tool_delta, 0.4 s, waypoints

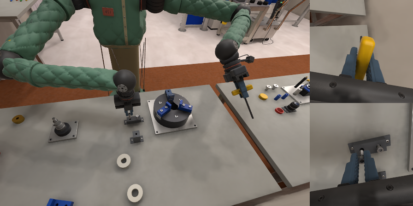R -94 574 416, 0 100 0, 97 0 23, 12. L 411 417 421, 42 60 -68, -20 -67 -71, 17. Camera 648, 5 76 65, 100 -6 0

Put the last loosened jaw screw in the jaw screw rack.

R500500510500501501488 L501500500501499500483
